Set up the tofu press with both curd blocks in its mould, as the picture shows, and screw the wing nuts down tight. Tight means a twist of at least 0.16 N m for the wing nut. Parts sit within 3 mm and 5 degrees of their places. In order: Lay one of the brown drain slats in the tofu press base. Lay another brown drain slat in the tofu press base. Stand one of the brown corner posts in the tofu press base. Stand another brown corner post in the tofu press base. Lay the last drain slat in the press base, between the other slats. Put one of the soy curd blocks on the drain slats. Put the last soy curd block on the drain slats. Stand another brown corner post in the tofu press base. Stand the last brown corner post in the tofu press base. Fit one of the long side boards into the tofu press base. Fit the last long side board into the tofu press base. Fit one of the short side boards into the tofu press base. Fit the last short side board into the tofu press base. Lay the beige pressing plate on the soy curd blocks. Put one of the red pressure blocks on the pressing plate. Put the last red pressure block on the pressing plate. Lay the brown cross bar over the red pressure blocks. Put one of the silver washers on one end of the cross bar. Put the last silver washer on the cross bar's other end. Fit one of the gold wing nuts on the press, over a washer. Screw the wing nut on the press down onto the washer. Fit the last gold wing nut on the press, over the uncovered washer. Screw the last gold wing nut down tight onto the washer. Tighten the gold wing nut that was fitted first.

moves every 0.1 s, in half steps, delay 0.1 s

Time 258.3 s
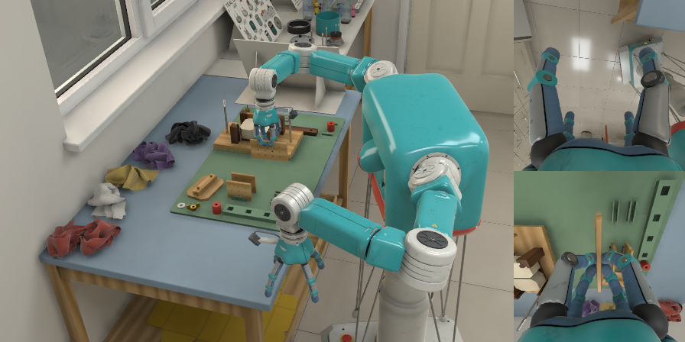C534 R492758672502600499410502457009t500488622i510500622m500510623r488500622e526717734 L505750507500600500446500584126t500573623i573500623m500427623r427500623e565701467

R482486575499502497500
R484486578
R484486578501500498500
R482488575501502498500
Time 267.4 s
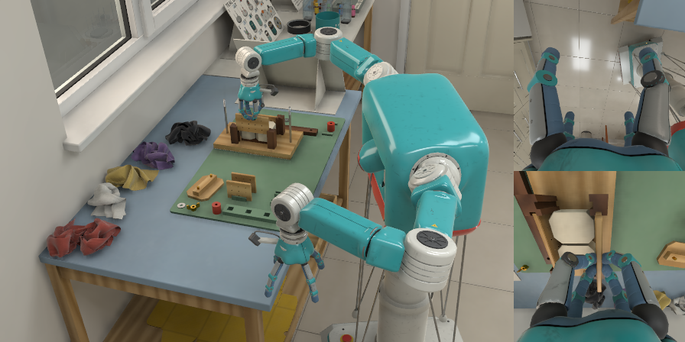C534 R479766723499600501409499458008t500489622i510500622m500510623r488500622e547714749 L505750507500600500446500584126t500573623i573500623m500427623r427500623e565701467

R500496500t499513492i481498488m497481488r521498486
R500500500t499513492i481498488m497481488r521498486
R500506500498502499500t499513492i481498488m497481488r521498486
R503508499t499513492i481498488m497481488r521498486
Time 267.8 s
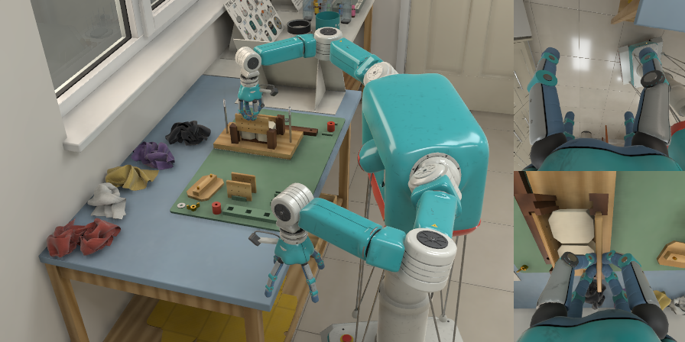C534 R479766723499600500409499459008t500489622i510500622m500510623r488500622e547714749 L505750507500600500446500584126t500573623i573500623m500427623r427500623e565701467

R503508499t499513492i481498488m497481488r521498486
R503506499t499513492i481498488m497481488r521498486
R503506499t499513492i481498488m497481488r521498486
R503506499t499513492i481498488m497481488r521498486
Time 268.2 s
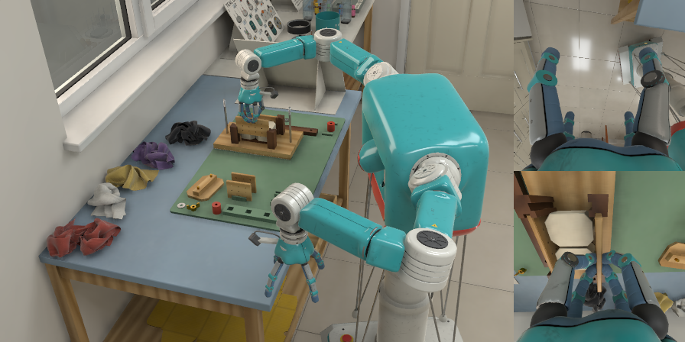C534 R479769723499600500409499459008t500489622i510500622m500510623r488500622e547715749 L505750507500600500446500584126t500573623i573500623m500427623r427500623e565701467

R500508500t499513492i481498488m497481488r521498486
R500506500t499513492i481498488m497481488r521498486
R502506501t499513492i481498488m497481488r521498486
R502506501t499513492i481498488m497481488r521498486
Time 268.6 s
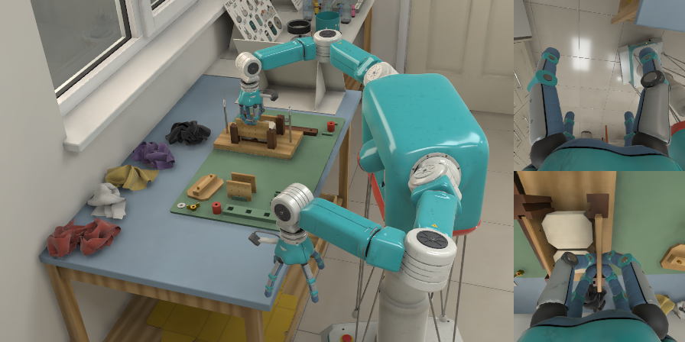C534 R479771723499600500409499459008t500489622i510500622m500510623r488500622e547716749 L505750507500600500446500584126t500573623i573500623m500427623r427500623e565701467

R502506501t499513492i481498488m497481488r521498486
R502506501t499513492i481498488m497481488r521498486
R503506499t499513492i481498488m497481488r521498486
R501506498t499513492i481498488m496481488r521498486
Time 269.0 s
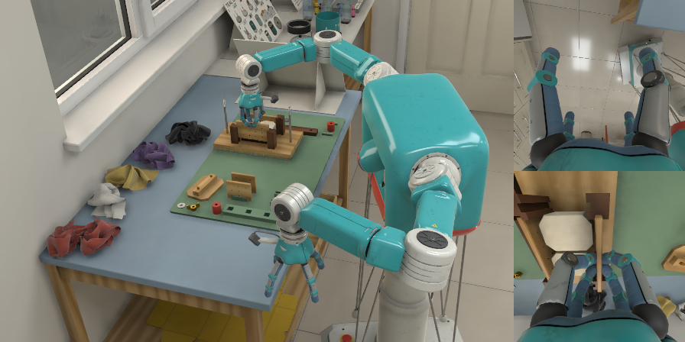C534 R479773723499600500409499459008t500489622i510500622m500510623r488500622e547717749 L505750507500600500446500584126t500573623i573500623m500427623r427500623e565701467

R500508500t499513492i481498488m496481488r521498486
R502508501t499513492i481498488m496481488r521498486
R502506501t499513492i481498488m496481488r521498486
R500504500t499513492i481498488m496481488r521498486
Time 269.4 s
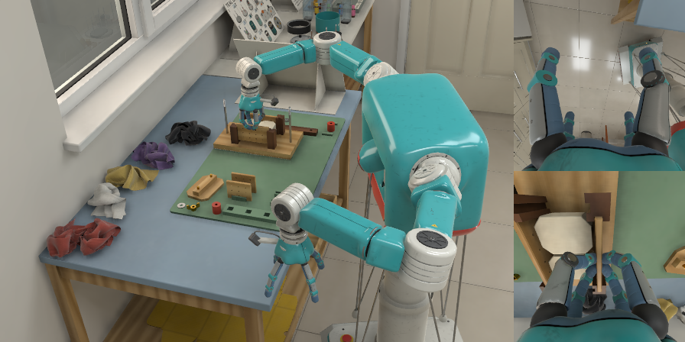C534 R479776723499600500409499459008t500489622i510500622m500510623r488500622e547718749 L505750507500600500446500584126t500573623i573500623m500427623r427500623e565701467

R500506500t499513492i481498488m496481488r521498486
R502506501t499513492i481498488m496481488r521498486
R502504501t499513492i481498488m496481488r521498486e502494501
Rt499513492i481498488m496481488r521498486
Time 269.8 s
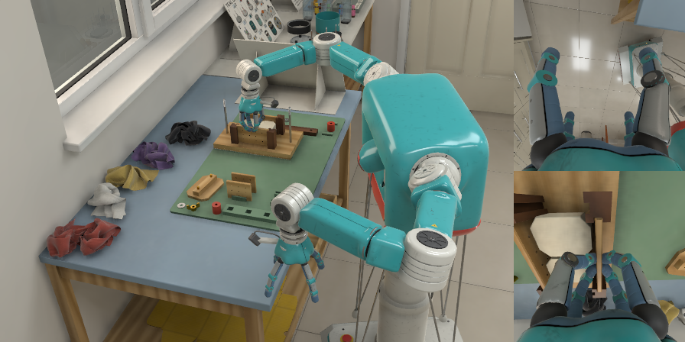C534 R479778723499600500409499459008t500489622i510500622m500510623r488500622e547718749 L505750507500600500446500584126t500573623i573500623m500427623r427500623e565701467

R503498499t499513492i481498488m496481488r521498486
R503500499t499513492i481498488m496481488r521498486
R502500501t499513492i481498488m496481488r521498486
R500500500t499513492i481498488m496481488r521498486
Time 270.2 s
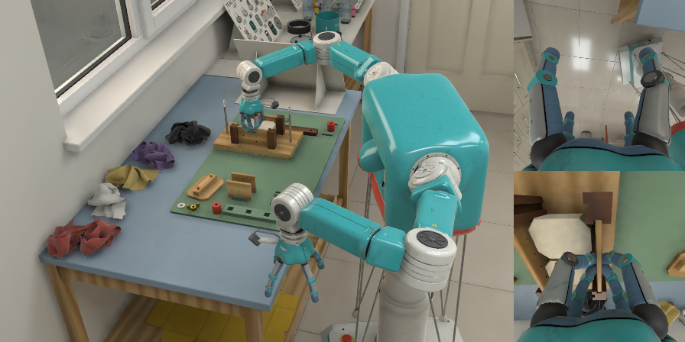C534 R479778723499600500409499459008t500489622i510500622m500510623r488500622e547718749 L505750507500600500446500584126t500573623i573500623m500427623r427500623e565701467

Rt499513492i481498488m496481488r521498486
Rt499513492i481498488m496481488r521498486
Rt499513492i482498488m496481488r521498486
Rt499513492i482498488m496481488r521498486
Rt499513492i482498488m496481488r521498486
Rt499513492i482498488m496481488r521498486
Rt500507496i489499494m498489494r512499493
R500496500t500501500i499500500m500499500r501500500
Rt500499500i501500500m500501500r499500500
Rt500498500i502500500m500502500r497500500
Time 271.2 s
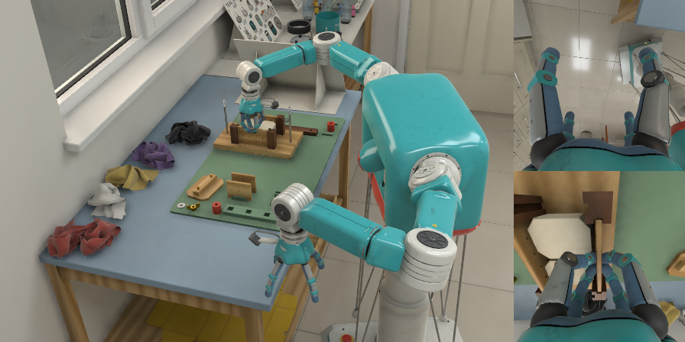C534 R479778723499600500409499459011t500487623i512500623m500512623r487500623e547718749 L505750507500600500446500584126t500573623i573500623m500427623r427500623e565701466

R502496501t500497499i503500499m500503499r497500499
Rt500493500i508500500m500509500r493500500
Rt500487500i514500500m500515499r487500500
Rt500489501i512500501m500512500r490500501
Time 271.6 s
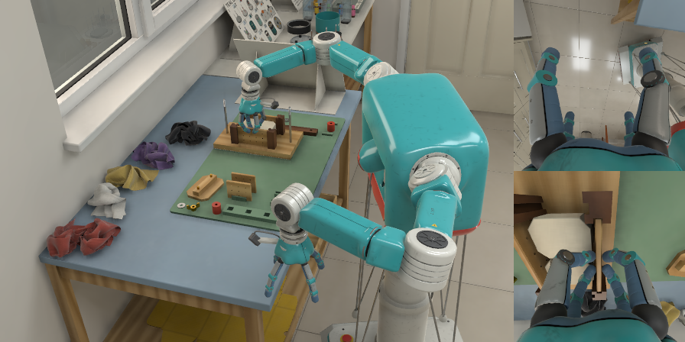C534 R479778723499600500409499459026t500480622i519500622m500519623r480500622e547718749 L505750507500600500446500584126t500573623i573500623m500427623r427500623e565701467

Rt500495501i507500501m500507501
Rm500502501
hold
R501490498t500501500i498500500m500498500r501500500
R501478498t500506498i490500497m500490497r509500497
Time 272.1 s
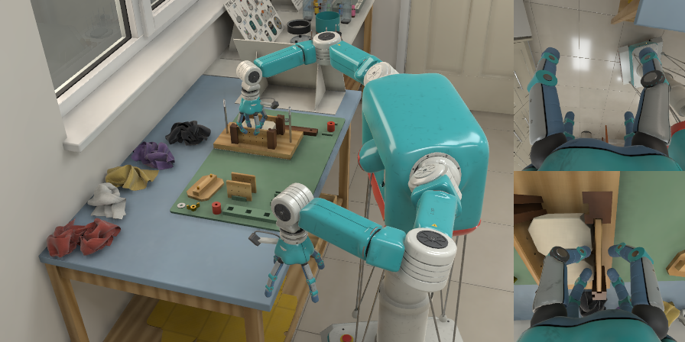C534 R479778723499600500409499459038t500475623i526500623m500526623r474500623e547718749 L505750507500600500446500584126t500573623i573500623m500427623r427500623e565701467

R502462496t500501499i498500499m500498499r501500499
R500448489t500507497i491500496m500490496r509500497
R497452472t500499501i502500501m500502501r498500502
R494468449t500502500i496500499m500496499r504500500
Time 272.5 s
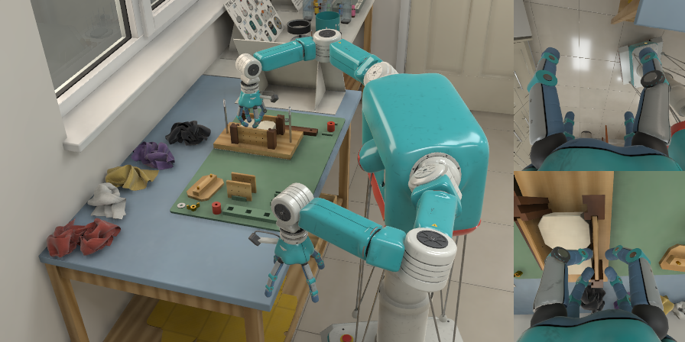C534 R479769720499600500409499459025t500480621i518500621m500518621r481500621e546715749 L505750507500600500446500584126t500573623i573500623m500427623r427500623e565701467

R493486431t500506498i489500496m500490496r510500496
R491498426t500499501i503500502m500503502r498500501
R490502424500498500500
R492502422t500495502
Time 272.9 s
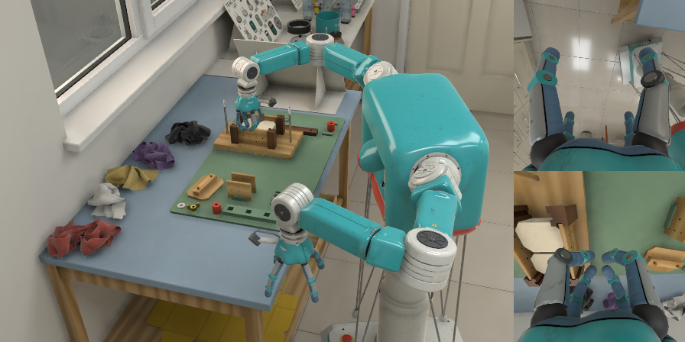C534 R477768704499600500409499459025t500480622i518500622m500519622r481500622e538718744 L505750507500600500446500584126t500573623i573500623m500427623r427500623e565701467

R492502422500498500500m500504501
R492504424i502500500
R491502426500498500500
R490500424
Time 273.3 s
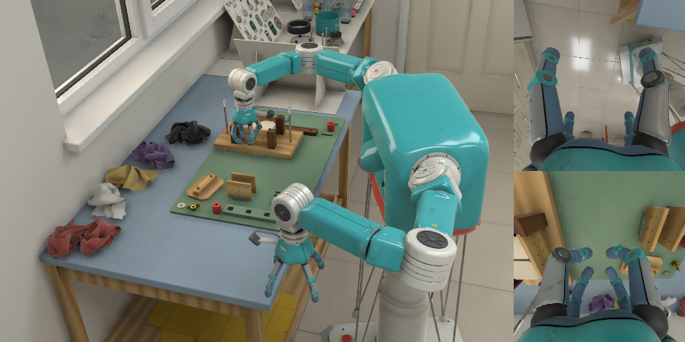C534 R474769687499600500410499457031t500477623i522500623m500522623r478500623e529722736 L505750507500600500446500584126t500573623i573500623m500427623r427500623e565701467

R490500422
R490498422500498500500e458504451
R492498429
R496498435
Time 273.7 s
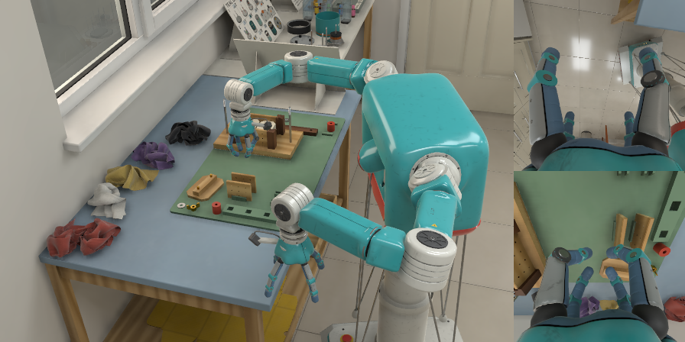C534 R472770671499600500410500457032t500477623i523500623m500522623r478500623e519724725 L505750507500600500446500584126t500573623i573500623m500427623r427500623e565701467

R498504449
R499512471500500500500
R501518487
R502520496
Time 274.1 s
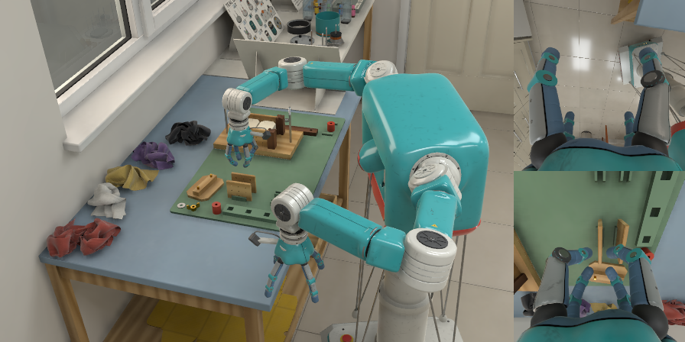C534 R471773663500600500410500456032t500477623i523500623m500522623r478500623e516726720 L505750507500600500446500584126t500573623i573500623m500427623r427500623e565701467

R503518499
R503514499
R502512501
R500510500
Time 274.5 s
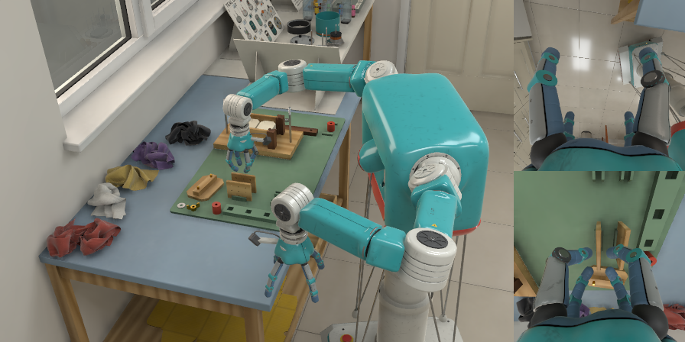C534 R472777663500600500410500456032t500477623i523500623m500522623r478500623e516728720 L505750507500600500446500584126t500573623i573500623m500427623r427500623e565701467

R500508500
R500504500
R502502501
R502502501
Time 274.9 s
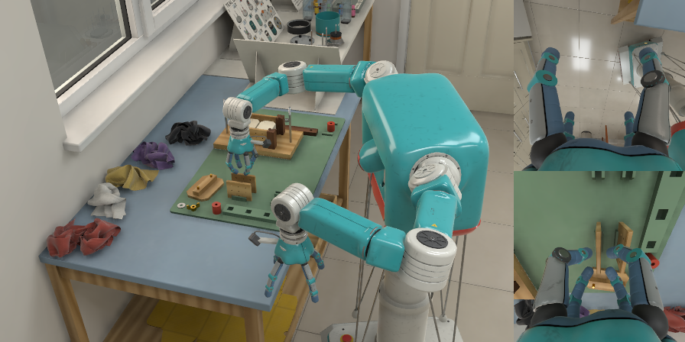C534 R471779663500600500410500456032t500477623i523500623m500522623r478500623e517729720 L505750507500600500446500584126t500573623i573500623m500427623r427500623e565701466

R502502501
R500500500
R500500500
hold
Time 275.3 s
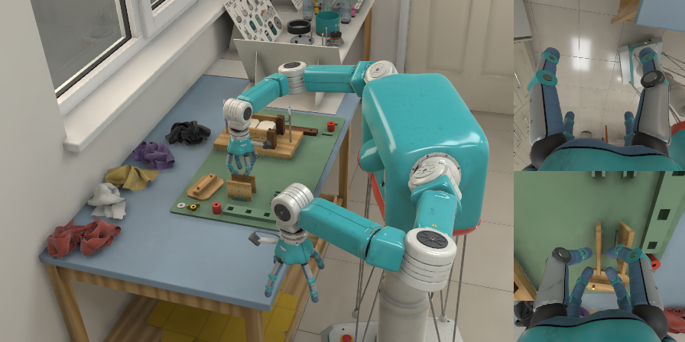C534 R471780663500600500410500456032t500477623i523500623m500522623r478500623e517729720 L505750507500600500446500584126t500573623i573500623m500427623r427500623e565701466

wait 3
R502498501
R502500501
R503502503
R501504503
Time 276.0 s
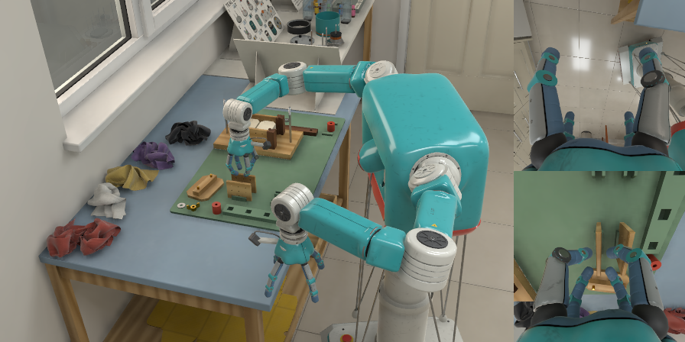C534 R471781663500600500410500456032t500477623i523500623m500522623r478500623e517730720 L505750507500600500446500584126t500573623i573500623m500427623r427500623e565701467

R502506501
R501506498
R503506499
R503506499
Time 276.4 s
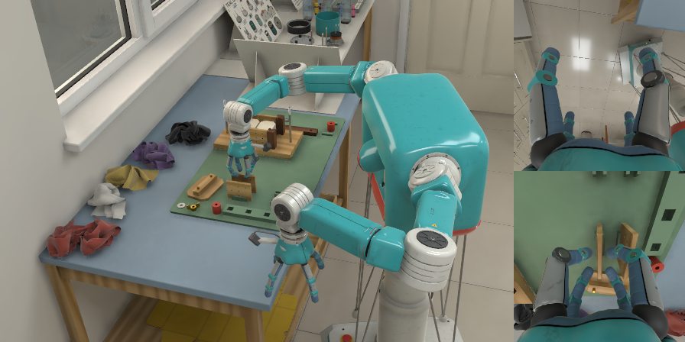C534 R471783663500600500410500457032t500477623i523500623m500522623r478500623e517731720 L505750507500600500446500584126t500573623i573500623m500427623r427500623e565701467

R503506499
R500504500
hold
hold
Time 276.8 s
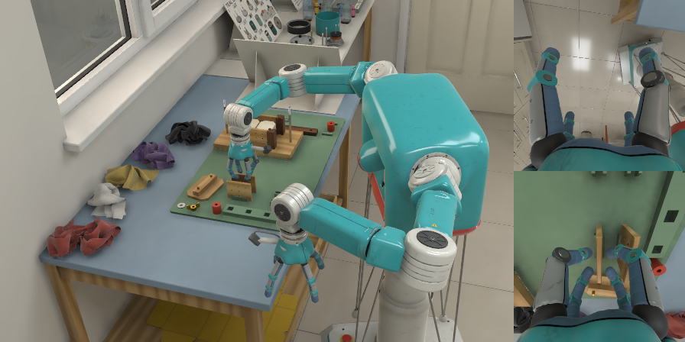C534 R471785663500600500410500456032t500477623i523500623m500522623r478500623e517732720 L505750507500600500446500584126t500573623i573500623m500427623r427500623e565701467

hold
R503496499t500505500i495500500m500495500r505500500
hold
Ri495500500m500495500r505500500
Rt500505500i495500500m500495500r505500500
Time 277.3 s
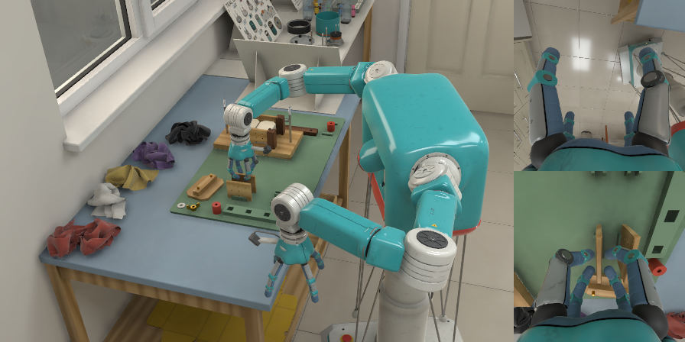C534 R471785663500600500410500456023t500482623i519500623m500518623r482500623e517732720 L505750507500600500446500584126t500573623i573500623m500427623r427500623e565701467

Ri495500500m500495500r505500500
Rt500505500i495500500m500495500r505500500
Rt500505500i495500500m500494500r505500500
Rt500505500i494500500m500494500r506500500
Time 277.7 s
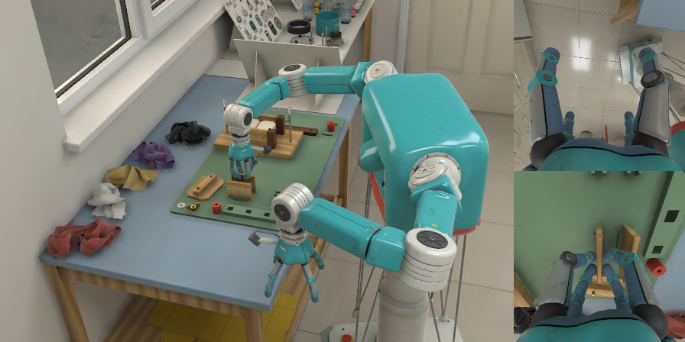C534 R471785663500600500410500456014t500487623i514500624m500514624r486500624e517732720 L505750507500600500446500584126t500573623i573500623m500427623r427500623e565701467

Rt500503498i494500497m500494497r505500497
Rt500508495i486500492m500486492r514500492
Rt500514491i479500486m500479485r521500486
Rt500515491i479500486m500478485r522500486
Rm500479486r521500486
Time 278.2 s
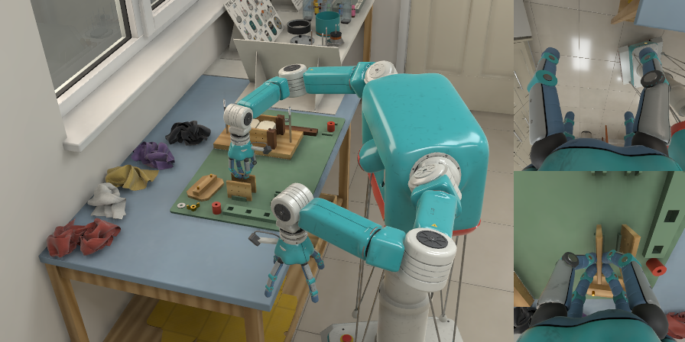C534 R471785663500600500410500456009t500489622i511500622m500511623r489500623e517732720 L505750507500600500446500584126t500573623i573500623m500427623r427500623e565701466

Rt500513492m500480487
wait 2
R502488501
R502480501
R502468501
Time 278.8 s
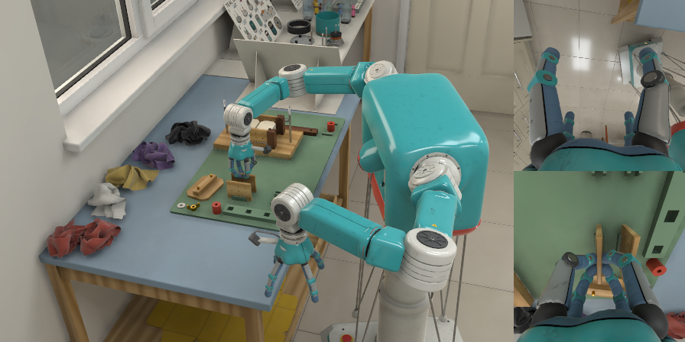C534 R471784663500600500410500456009t500489622i511500622m500511623r489500623e517731720 L505750507500600500446500584126t500573623i573500623m500427623r427500623e565701467

R502460501
R504452502
R504450500
R503446499
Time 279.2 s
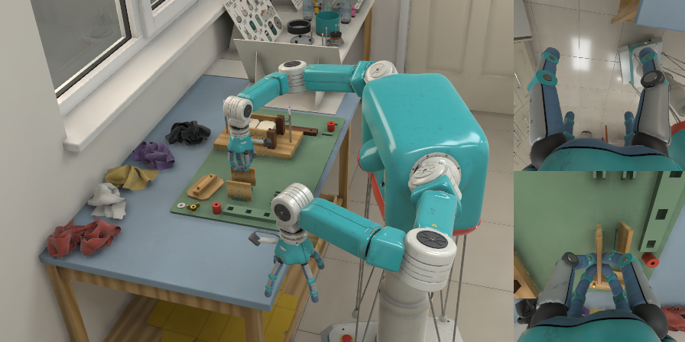C534 R472775663500600500410500456009t500489622i511500622m500511623r489500623e517727720 L505750507500600500446500584126t500573623i573500623m500427623r427500623e565701467

R502446501
R502448505
R502452512
R500460524500506500500
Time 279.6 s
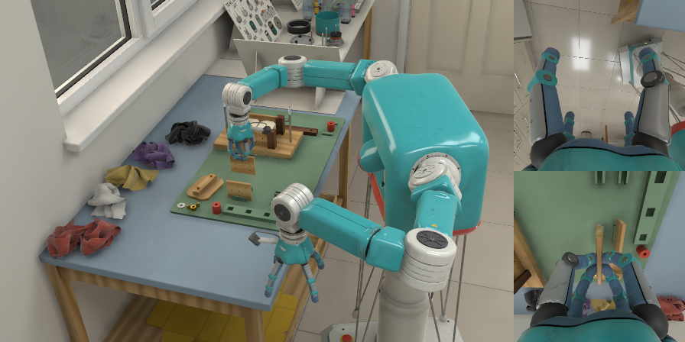C534 R472765664500600500410500456009t500489622i511500622m500511623r489500622e516722721 L505750507500600500446500584126t500573623i573500623m500427623r427500623e565701466

R499468537500512500500
R499480543498522499500e518484528
R500490546498530499500
R501494544500536500500
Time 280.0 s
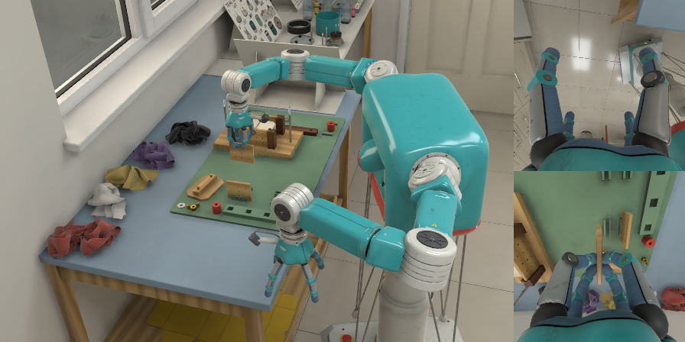C534 R471759672500600499405500468009t500489622i511500622m500511623r489500622e520719726 L505750507500600500446500584126t500573623i573500623m500427623r427500623e565701466

R501494544499536502500
R500492546497536501500
R498490549498536499500
R496490550498536499500
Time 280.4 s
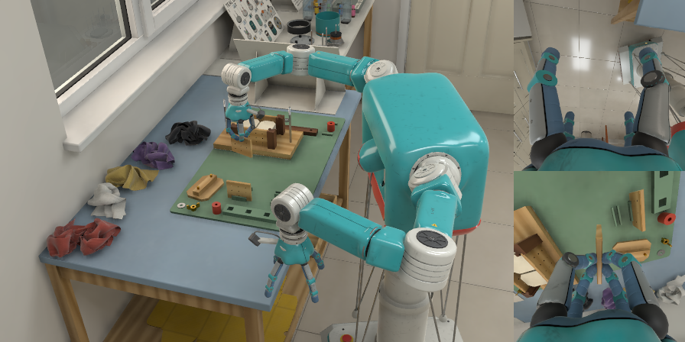C534 R471759682499600498400499495009t500489622i511500622m500511623r489500622e524718732 L505750507500600500446500584126t500573623i573500623m500427623r427500623e565701466

R496490549498536499500
R498490549500536500500
R498490549499534502500
R499492548497534501500
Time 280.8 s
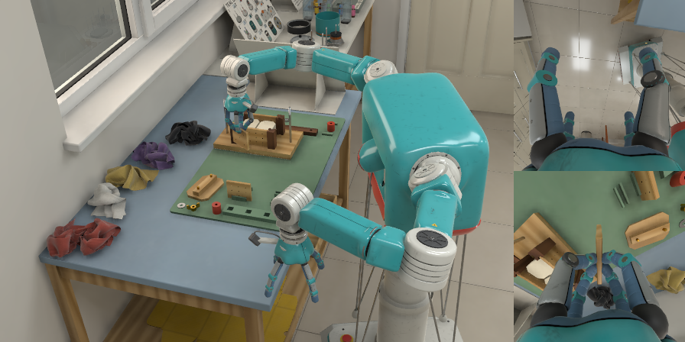C534 R470757693499600498402500522009t500489622i511500622m500511623r489500622e529717737 L505750507500600500446500584126t500573623i573500623m500427623r427500623e565701466

R502492546498536499500
R501490548498536499500
R500490546498534499500
R501492529498520499500
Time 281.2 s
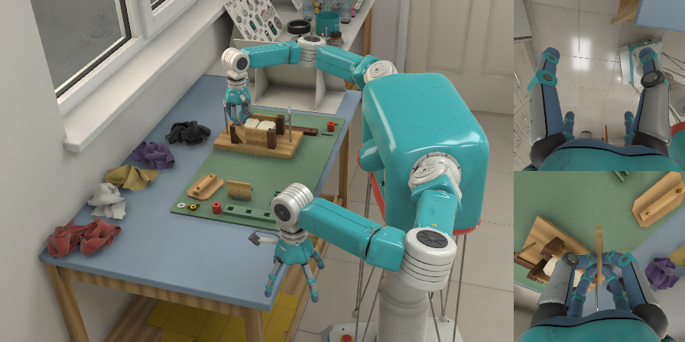C534 R469756703498600496412500547009t500489622i511500622m500511623r489500622e533715740 L505750507500600500446500584126t500573623i573500623m500427623r427500623e565701466

R502496510500506500500
hold
Ri481499488m499480487r521499486
R501496503500502500500
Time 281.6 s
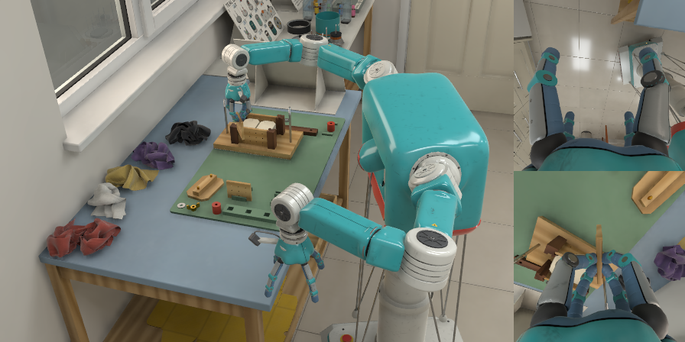C534 R469756706498600496415501552009t500489622i511500622m500511623r489500622e534715741 L505750507500600500446500584126t500573623i573500623m500427623r427500623e565701466

R500492520500516500500
R498490539498530499500
R499490548498534499500
R499492548498534499500
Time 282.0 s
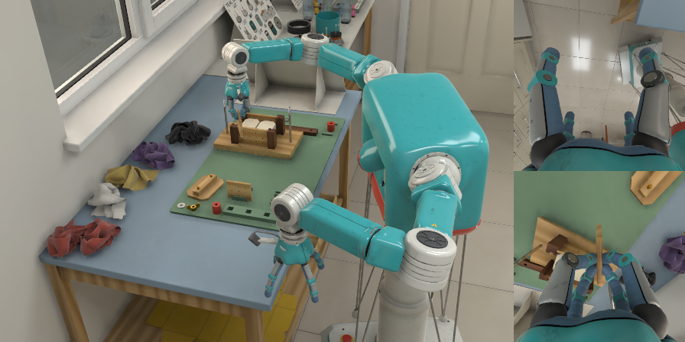C534 R469755711498600496424502564009t500489622i511500622m500511623r489500622e536714742 L505750507500600500446500584126t500573623i573500623m500427623r427500623e565701466

R497492547498536499500
R498492545498536499500
R499494548498536499500
R501494548498534499500e513488510
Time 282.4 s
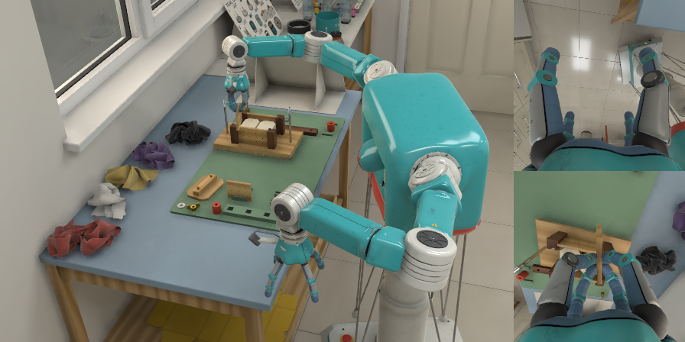C534 R468754722498600495444503582009t500489622i511500622m500511623r489500622e539713744 L505750507500600500446500584126t500573623i573500623m500427623r427500623e565701466

R501492548498524499500
R498490549498514499500i481499488m499480487r521499486
R498492549i481499488m499480487r521499486
R500492546500502500500i481499488m499480487r521499486
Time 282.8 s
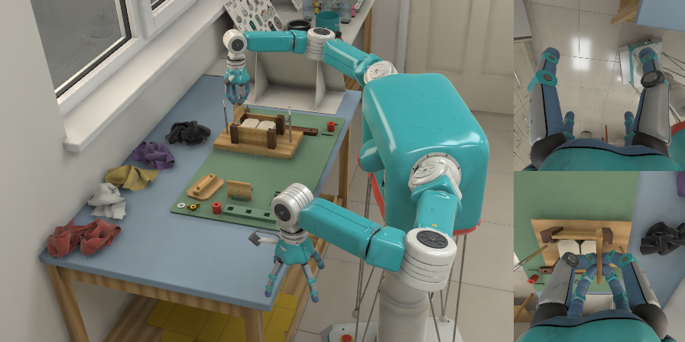C534 R468754732498600493458505590009t500489622i511500622m500511623r489500622e540712745 L505750507500600500446500584126t500573623i573500623m500427623r427500623e565701466

R499492541i481499488m499480487r521499486
R499496537i481499488m499480487r521499486
R500504524i481499488m499480487r521499486
R502510512i481499488m499480487r521499486
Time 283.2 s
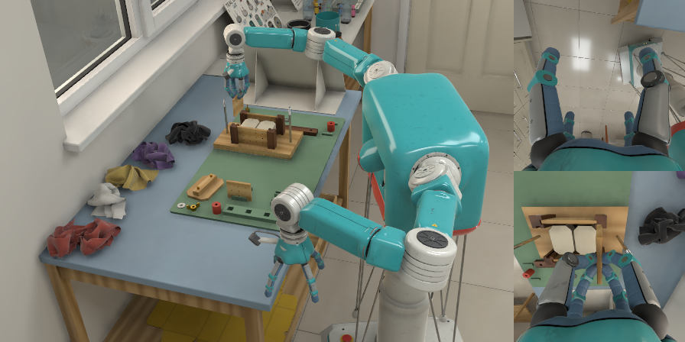C534 R467753741498600493458505591009t500489622i511500622m500511623r489500622e540712745 L505750507500600500446500584126t500573623i573500623m500427623r427500623e565701466

R501510503i481499488m499480487r521499486
R500510500i481499488m499480487r521499486
R501508498i481499488m498480487r521499486
R501506498i481499488m498480487r521499486
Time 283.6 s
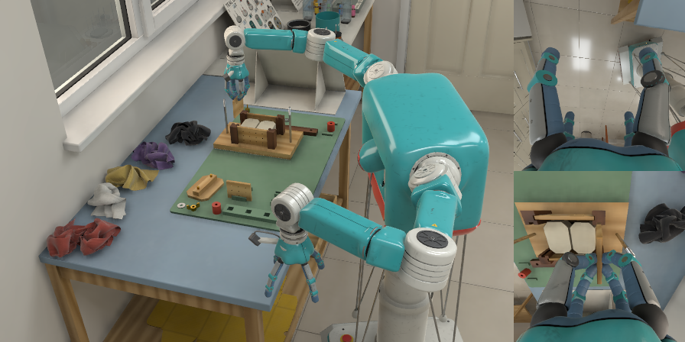C534 R467756742498600493458505591009t500489622i511500622m500511623r489500622e541713745 L505750507500600500446500584126t500573623i573500623m500427623r427500623e565701466

R503504499i481499488m498480487r521499486
R502502501i481499488m498480487r521499486
R502500501i481499488m498480487r521499486
R502500501i481499488m498480487r521499486
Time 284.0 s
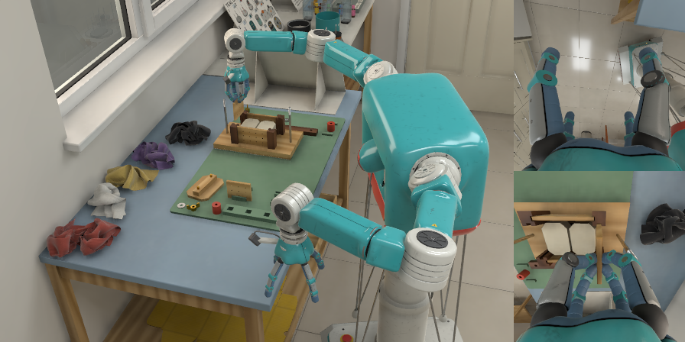C534 R467758742498600493458505591009t500489622i511500622m500511623r489500622e541713746 L505750507500600500446500584126t500573623i573500623m500427623r427500623e565701466

Ri481499488m498480487r521499486
Ri481499488m498480487r521499486
Ri481499488m498480487r521499486
Ri481499488m498480487r521499486
Ri481498488m498480487r521499486
Ri481498488m498480487r521499486
Ri481498488m498480487r521498486
R503498499i481498488m498480487r521498486
R503500499i481498488m498480487r521498486
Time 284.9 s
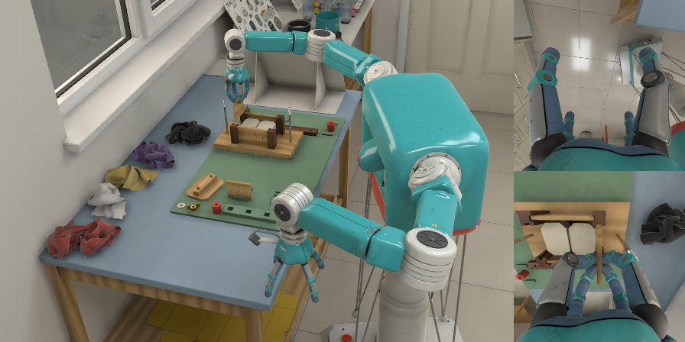C534 R467758742498600493458505591009t500489622i511500622m500511623r489500622e541714746 L505750507500600500446500584126t500573623i573500623m500427623r427500623e565701466

R502500501i481498488m498480487r521498486
R500500500i481498488m498480487r521498486
R501500498i481498488m498480487r521498486
R503500499i481498488m498480487r521498486
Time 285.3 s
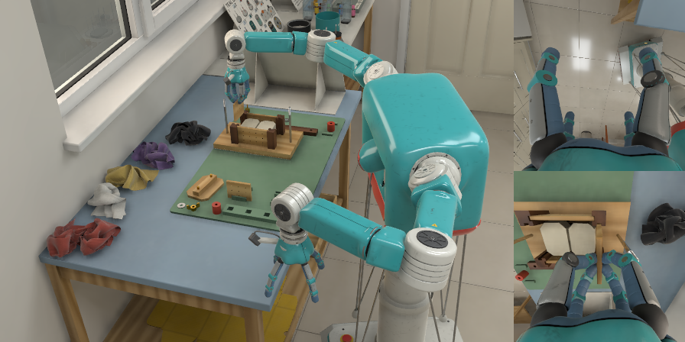C534 R467759742498600493458505591009t500489622i511500622m500511623r489500622e541714746 L505750507500600500446500584126t500573623i573500623m500427623r427500623e565701466

Ri481498488m498480487r521498486
Ri481498488m498480487r521498486
Ri481498488m498480487r521498486
Ri481498488m498480487r521498486
Ri481498488m498480487r521498486
Ri481498488m498480487r521498486
Ri481498488m498480487r521498486
Ri481498488m498480487r521498486
R502498501i481498488m498480487r521498486
R502500501i481498488m498480487r521498486
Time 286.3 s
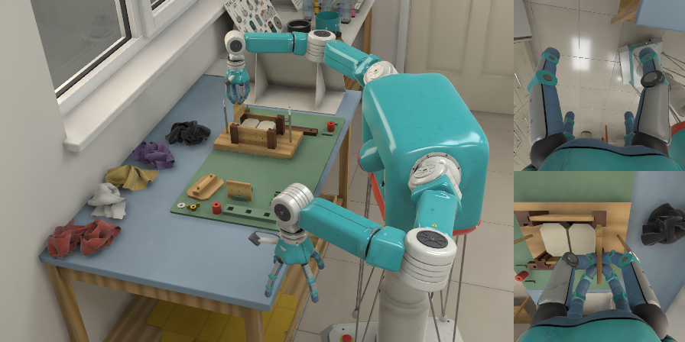C534 R467760742498600493458505591009t500489622i511500622m500511623r489500622e541714746 L505750507500600500446500584126t500573623i573500623m500427623r427500623e565701466

R502500501i481498488m498480487r521498486
R500500500i481498488m498480487r521498486
R500500500i481498488m498480487r521498486
R502500501t499513492i481498488m498480487r521498486
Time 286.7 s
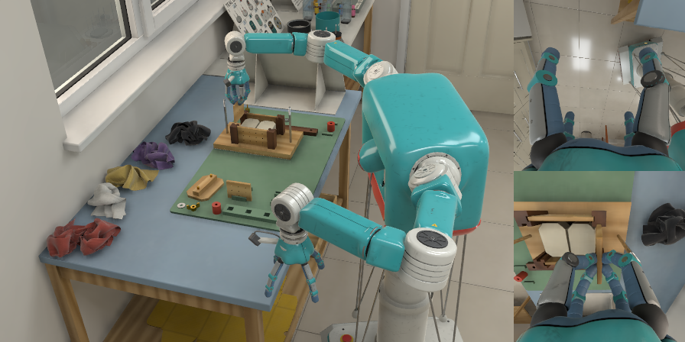C534 R467761742498600493458505591009t500489622i511500622m500511623r489500622e541714746 L505750507500600500446500584126t500573623i573500623m500427623r427500623e565701466

R501500503t499513492i481498488m498480487r521498486
Rt499513492i481498488m498480487r521498486
Rt499513492i481498488m498480487r521498486
Rt499513492i481498488m498480487r521498486
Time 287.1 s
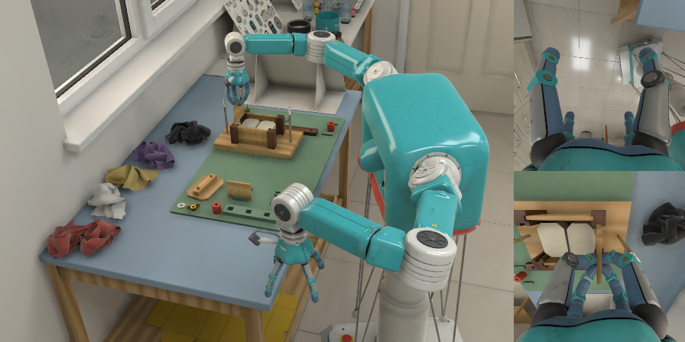C534 R467761742498600493458505591009t500489622i511500622m500511623r489500622e541715746 L505750507500600500446500584126t500573623i573500623m500427623r427500623e565701466

Rt499513492i481498488m498480487r521498486
Rt499513492i481498488m498480487r521498486
Rt499513492i481498488m498480487r521498486
Rt499513492i481498488m498480487r521498486
R503496499t499513492i481498488m497480487r521498486
Rt499513492i481498488m497480487r521498486
Rt499513492i481498488m497480487r521498486
Rt499513492i481498488m497480487r521498486
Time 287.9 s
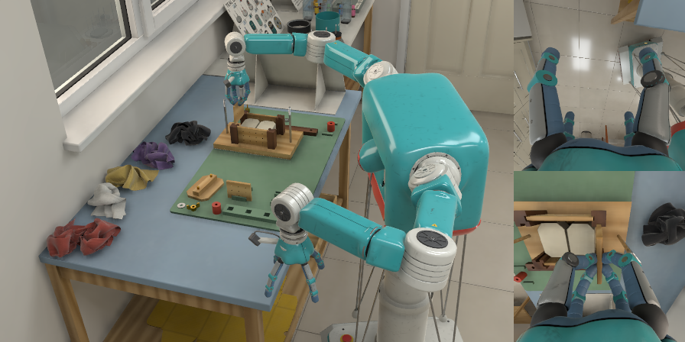C534 R467761742498600493458505591009t500489622i511500622m500511623r489500622e541715746 L505750507500600500446500584126t500573623i573500623m500427623r427500623e565701466

Rt499513492i481498488m497480487r521498486
Rt499513492i481498488m497480487r521498486
Rt499513492i481498488m497480487r521498486
Rt499513492i481498488m497480487r521498486
Rt499513492i481498488m497480487r521498486
Rt499513492i481498488m497480487r521498486
Rt499513492i481498488m497480487r521498486
R503498499t499513492i482498488m497480487r521498486
R503500499t499513492i482498488m497480487r521498486
R502502501t499513492i482498489m497480487r521498486
Rt499513492i482498489m497480487r521498486
R500500500502500501500t499513492i482498489m497480487r521498486
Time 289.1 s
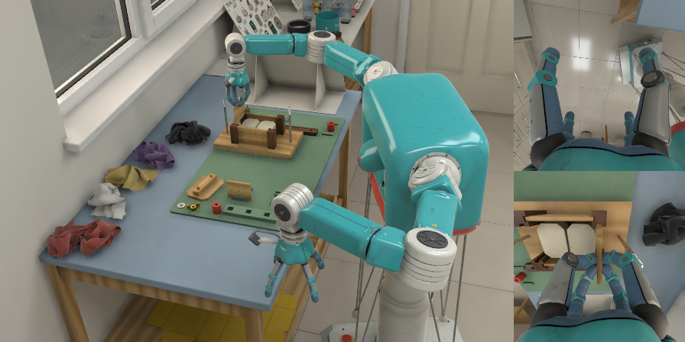C534 R467762742498600493458505591009t500489622i511500622m500511623r489500622e541715746 L505750507500600500446500584126t500573623i573500623m500427623r427500623e565701466

R501502498504500500500t499513492i482498489m497480487r521498486
R502502496t499513492i482498489m497480487r521498486
R502502496503500499500t499513492i482498489m497480487r521498486
R503500499504500500500i482498489m497480487r521498486
